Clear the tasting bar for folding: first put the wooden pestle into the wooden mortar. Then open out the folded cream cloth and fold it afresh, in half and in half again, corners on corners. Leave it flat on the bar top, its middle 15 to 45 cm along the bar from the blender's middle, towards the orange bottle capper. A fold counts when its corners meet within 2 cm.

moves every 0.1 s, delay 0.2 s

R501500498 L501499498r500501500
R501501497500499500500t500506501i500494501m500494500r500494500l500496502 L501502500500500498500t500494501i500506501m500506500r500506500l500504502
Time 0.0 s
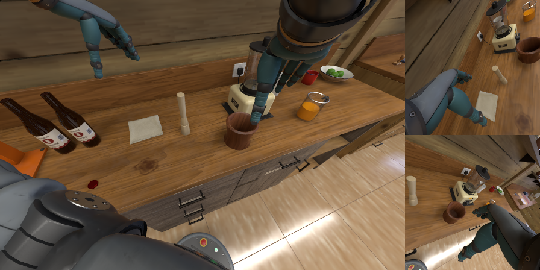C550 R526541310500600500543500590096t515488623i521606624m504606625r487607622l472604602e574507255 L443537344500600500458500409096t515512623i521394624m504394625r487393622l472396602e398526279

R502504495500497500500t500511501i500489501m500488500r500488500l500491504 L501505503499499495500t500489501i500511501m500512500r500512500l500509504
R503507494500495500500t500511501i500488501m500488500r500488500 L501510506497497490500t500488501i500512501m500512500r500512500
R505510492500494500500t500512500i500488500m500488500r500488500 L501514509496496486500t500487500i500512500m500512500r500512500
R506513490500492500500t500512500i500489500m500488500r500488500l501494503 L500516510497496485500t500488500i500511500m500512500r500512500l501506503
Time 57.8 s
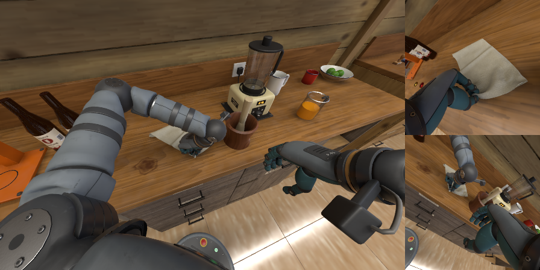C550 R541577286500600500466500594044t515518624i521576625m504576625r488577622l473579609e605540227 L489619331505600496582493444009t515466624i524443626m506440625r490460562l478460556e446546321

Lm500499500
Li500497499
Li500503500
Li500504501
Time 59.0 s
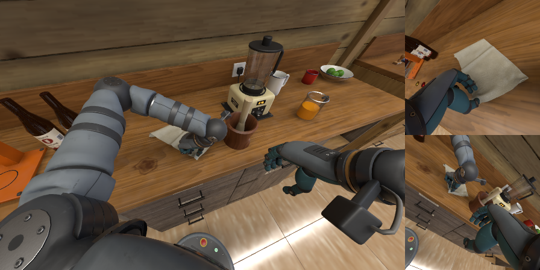C550 R541577286500600500466500594044t515518624i521576625m504576625r488577622l473579609e605540227 L488617329505600496582493444018t515470624i524437625m506437625r490460566l479461559e444546321

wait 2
Lt500496500i500504500m500504500
L499500499
Lt500496500i500505500m500505500
Lt500496500i500505500m500505500
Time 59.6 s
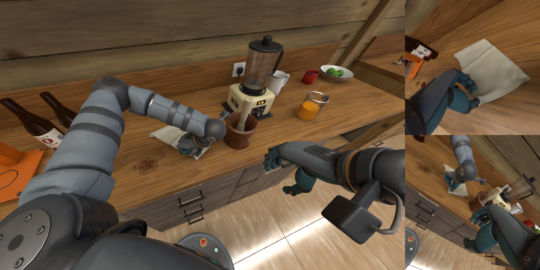C550 R541577286500600500466500594044t515518624i521576625m504576625r488577622l473579609e605540227 L487617330505600496582493444014t515468624i524439625m506439625r490460566l479461559e444546321

Lt500496500i500505500m500505500
Lt500496500i500505500m500505500
Lt500496500i500505500m500505500
Lt500496500i500505500m500505500
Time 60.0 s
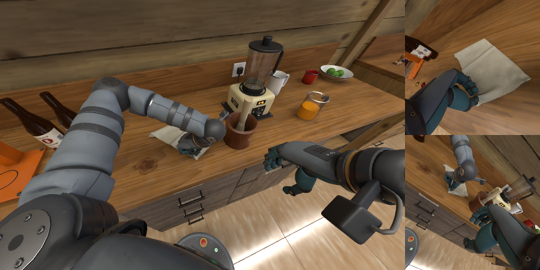C550 R541577286500600500466500594044t515518624i521576625m504576625r488577622l473579609e605540227 L487617330505600496582493444004t515464624i524445625m506445625r490460566l479461559e444546321

Lt500496500i500506499m500505500
Lt500496500i500505499m500505500
Lt500495500
Lt500494499
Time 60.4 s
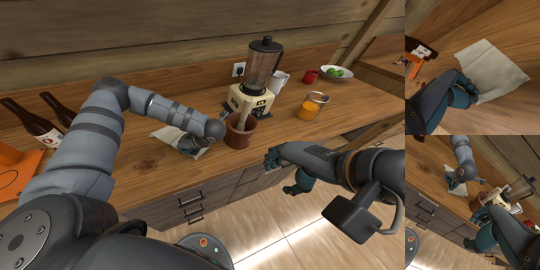C550 R541577286500600500466500594044t515518624i521576625m504576625r488577622l473579609e605540227 L487617330505600496582493444000t515460625i524450625m506450626r490460566l479461559e444546321

Lt500493499
L500499499t500495498i499504499m499504498
L500496499t501490496i498506498m499506497r500500498l500500498
L499495499t501489496r500500497l501500497
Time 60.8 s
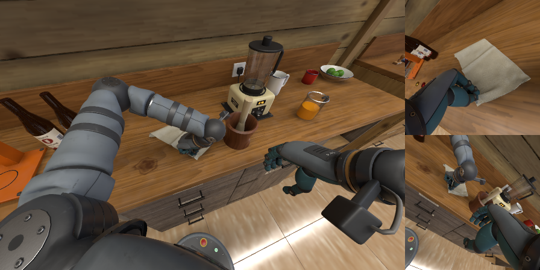C550 R541577286500600500466500594044t515518624i521576625m504576625r488577622l473579609e605540227 L487617330505600496582493444000t515459625i525451625m506451626r490460566l479461559e444546321

L499497499
Lr500500497l501499497
Li498505498r500500497
Ll500500498
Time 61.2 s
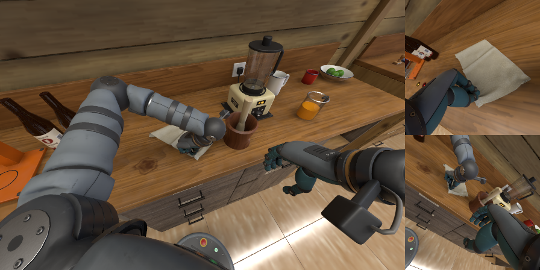C550 R541577286500600500466500594044t515518624i521576625m504576625r488577622l473579609e605540227 L487616330505600496582493444000t515458625i525452625m506452626r490460563l479461557e444545321

Lt500499499i500498500m500497499r500500498l500500498
L503500499t500502500i500495501m500494500r500499500l501500500
L506501498t500509500i501488502m500487500r500500502l500500502
Lt500514500i501482501m500484500r500499505l500501505
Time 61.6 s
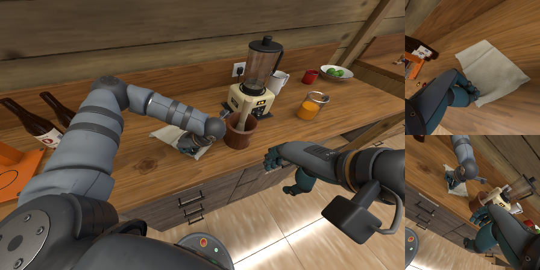C550 R541577286500600500466500594044t515518624i521576625m504576625r488577622l473579609e605540227 L488616330505600496582493444000t515459625i524452625m506451626r490460560l479460554e444545321

L501500498i500483501m500486500
Li499488499r500499503l500500503
Li499494499m500497500r500500502
hold
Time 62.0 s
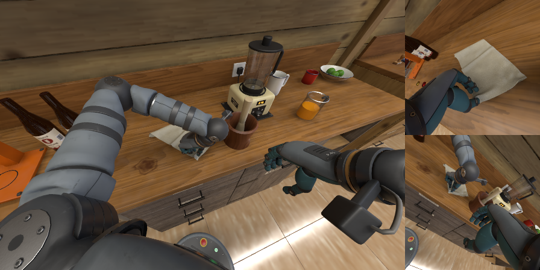C550 R541577286500600500466500594044t515518624i521576625m504576625r488577622l473579609e605540227 L489616329505600496582494444022t515472625i524436626m506434626r490459564l479461558e446545321

Lr500501501
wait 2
L503501498
L505502496
L504504496
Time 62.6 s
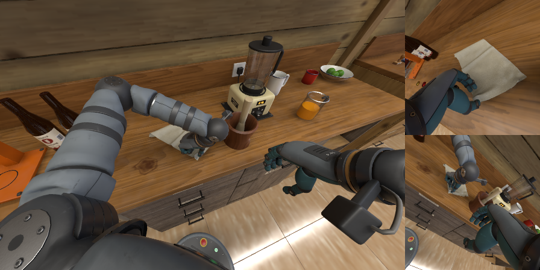C550 R541577286500600500466500594044t515518624i521576625m504576625r488577622l473579609e605540227 L489616329505600496582493444026t515474625i523433626m506432626r490460566l478461559e446545321

L501505498
L500504499
L499503499e503497500
Le502498500
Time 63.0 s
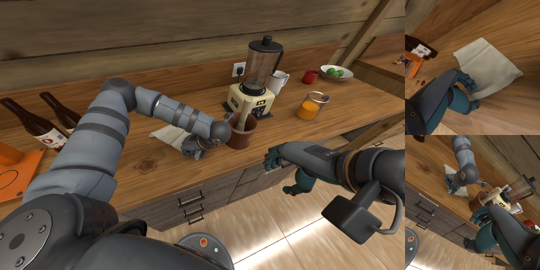C550 R541577286500600500466500594044t515518624i521576625m504576625r488577622l473579609e605540227 L491618328505600496582494444026t515474625i523433626m506432626r490460566l478461559e448547322

hold
hold
hold
L498500500t500493500i500505500m500505500
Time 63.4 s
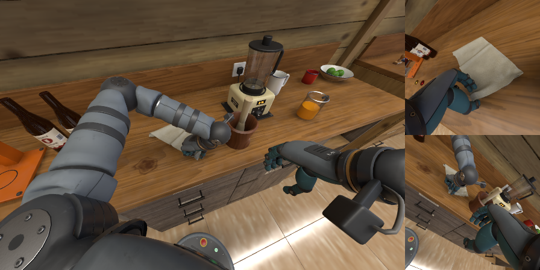C550 R541576286500600500466500594044t515518624i521576625m504576625r488577622l473579609e605540227 L491618328505600496582494444026t515474625i523433625m506432625r490460566l478461559e448546322

L497500501
L497500501t500493500i500506500m500505500
L497500501t500494500i500506500m500505500
L497500501t500494500i500506500m500505500
L497500501t500494500i500506500m500505500
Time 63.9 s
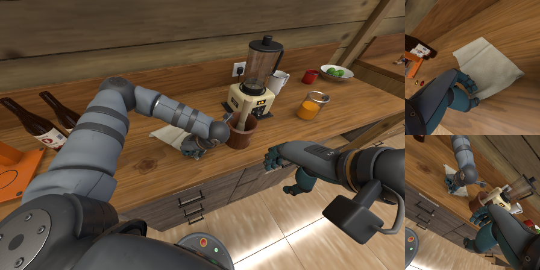C550 R541576286500600500466500594044t515518624i521576625m504576625r488577622l473579609e605540227 L490618329505600496582493444012t515466625i523439626m506439625r490460566l478461559e447546321

L497500501t500493500i500506500m500505500
L497499501t500493500i500506500m500505500
L497499501t500493499i500506499m500505500
L497500500t500493499i500507499m500506500
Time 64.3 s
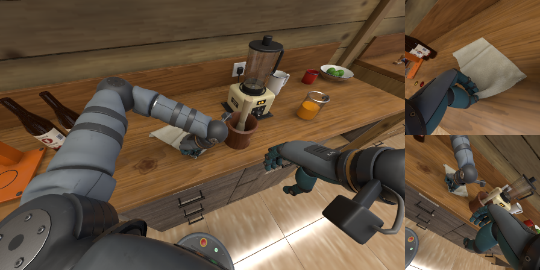C550 R541576286500600500466500594044t515518624i521576625m504576625r488577622l473579609e605540227 L489618330505600496582493444001t515461625i524445626m506444626r490460566l478461559e446546321

Lt500496498i500506498m500507499
Lm500507499
Lt501488497i499502499m500504498
Lt501483496i498503499m499505497r500500498l500500499
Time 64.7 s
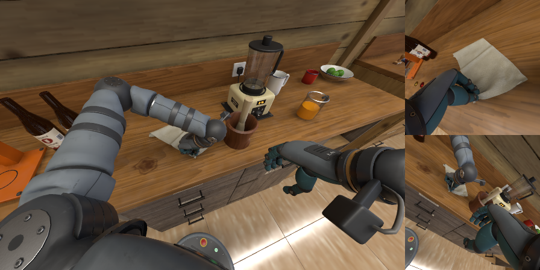C550 R541576286500600500466500594044t515518624i521576625m504576625r488577622l473579609e605540227 L488618330505600496582494444000t514461626i525450625m507447627r490460566l478461559e445546321

Lt502478494i497505498m499507495r500500497l501500497
Lr500500497
L499500500r500500497l501499497
L497495501r500500497
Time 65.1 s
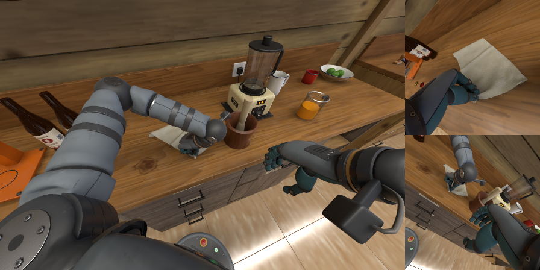C550 R541576286500600500466500594044t515518624i521576625m504576625r488577622l473579609e605540227 L488618330505600496582493444000t514459626i524449626m507446627r490460564l479461557e445545321

L496489501r500500497l500500498
L496484501r500500497l500500498
L496484502l500500498
L497490501r500499497l500499498
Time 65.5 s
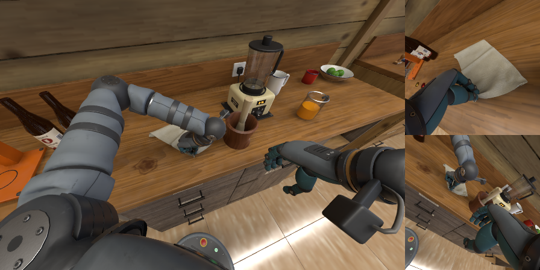C550 R541576286500600500466500594044t515518624i521576625m504576625r488577622l473579609e605540227 L487615331505600496582493444000t514459626i524449626m507446627r490460561l479460555e443543321

Ll500499498
hold
Lr500499499l500499499
L500501499l500499499
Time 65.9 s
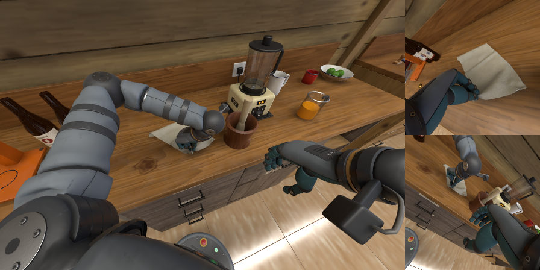C550 R541576286500600500466500594044t515518624i521576625m504576625r488577622l473579609e605540227 L486612331505600496582493444000t514459626i524449626m507446627r490459557l478459552e442542320

L503506497
L505511495r499499499
L501511498
L496508501r499499499
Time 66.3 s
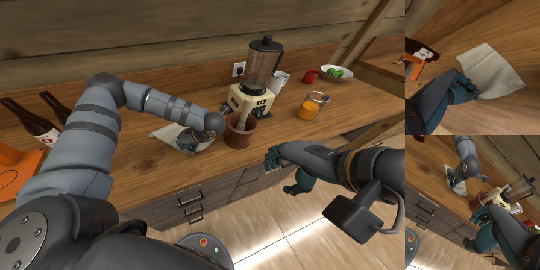C550 R541576286500600500466500594044t515518624i521576625m504576625r488577622l473579609e605540227 L488614331505600496582494444000t514459626i524449626m507446627r490458557l478458551e444544321

L495504501
hold
hold
L500500499
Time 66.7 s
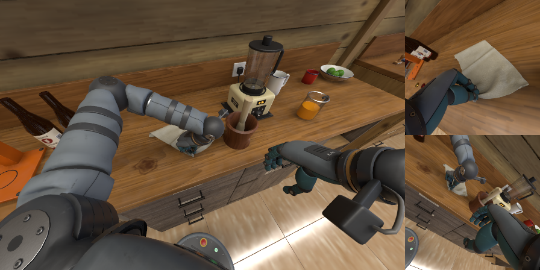C550 R541576286500600500466500594044t515518624i521576625m504576625r488577622l473579609e605540227 L486617331505600496582493444000t514459626i524449626m507446627r489457556l478458551e443545321

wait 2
L501499498t502485495i499505498m499507496r500500501l500500501
L503499497t501498498i500496500m499498498r500500503
L504499497t501511499i500486500m499488498r501502508l501501504
L503499497t502513499m500486499r500501506l501502505
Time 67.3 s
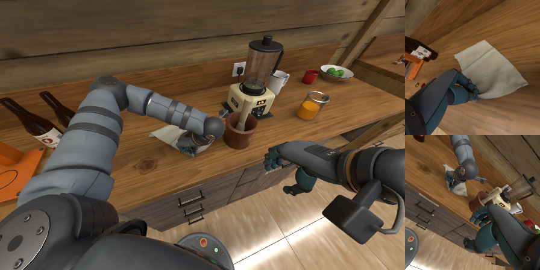C550 R541576286500600500466500594044t515518624i521576625m504576625r488577622l473579609e605540227 L487616331505600496582493444000t514458626i524448626m507445626r490458557l478458552e444545321

L503499496t500518499i500485499m500487500r500501503
L503499496t500511499i500492499r500500502
L504499497i500496500m500498500r500500502l500500502
L503499497t500502500
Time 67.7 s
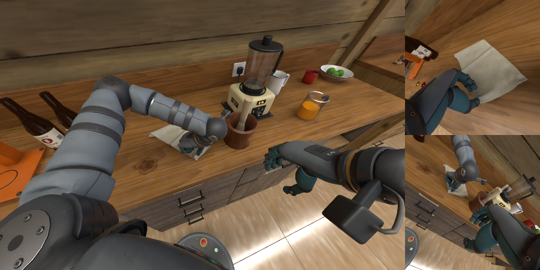C550 R541576286500600500466500594044t515518624i521576625m504576625r488577622l473579609e605540227 L489616330505600496582494444029t515474624i524431625m506430625r490459563l478460556e445545321

Lr500500502l500500502
L500500498
Lr500501501e503496500
Ll501501501
